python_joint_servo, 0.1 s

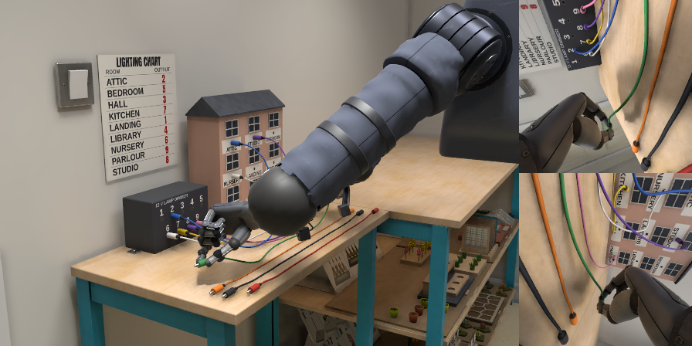R joints 70 28 -115 107 10 -108 62, 500 -225 828, 16 -83 -53, 98 19 1, 1, tips 15 35 124, 16 58 126, 6 44 66, -10 42 59, -21 40 53. L joints 36 45 -75 113 -15 -104 37, 471 320 828, 7 84 -53, -100 8 0, 1, tips 15 -36 124, 16 -58 126, 7 -44 66, -10 -42 58, -22 -40 53. Torso joints 700. Base. Camera -183 1057 1199, 57 -79 -21, -81 -58 -1
right.servo_j([1.218, 0.493, -2.013, 1.862, 0.181, -1.882, 1.084])
right.gripper.move(0.001)
right.move_thumb(0.015, 0.035, 0.124)
right.move_index(0.016, 0.058, 0.126)
right.move_middle(0.006, 0.044, 0.066)
right.move_ring(-0.010, 0.042, 0.059)
right.move_little(-0.021, 0.040, 0.053)
left.servo_j([0.627, 0.787, -1.313, 1.975, -0.265, -1.817, 0.650])
left.gripper.move(0.001)
left.move_thumb(0.015, -0.036, 0.124)
left.move_index(0.016, -0.058, 0.126)
left.move_middle(0.007, -0.044, 0.066)
left.move_ring(-0.010, -0.042, 0.058)
left.move_little(-0.022, -0.040, 0.053)
torso.move(0.700)
base.move(0.000, 0.000, 0.000)

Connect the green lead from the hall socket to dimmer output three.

right.servo_j([1.258, 0.541, -2.055, 1.918, 0.111, -1.791, 1.049])
right.gripper.move(0.000)
right.move_thumb(0.016, 0.041, 0.122)
right.move_index(0.017, 0.052, 0.124)
right.move_ring(-0.010, 0.042, 0.058)
right.move_little(-0.021, 0.041, 0.053)
left.servo_j([0.640, 0.810, -1.336, 2.005, -0.280, -1.735, 0.611])
left.gripper.move(0.000)
left.move_thumb(0.015, -0.042, 0.122)
left.move_index(0.016, -0.052, 0.124)
left.move_middle(0.007, -0.044, 0.067)
left.move_ring(-0.011, -0.042, 0.058)
left.move_little(-0.021, -0.041, 0.052)
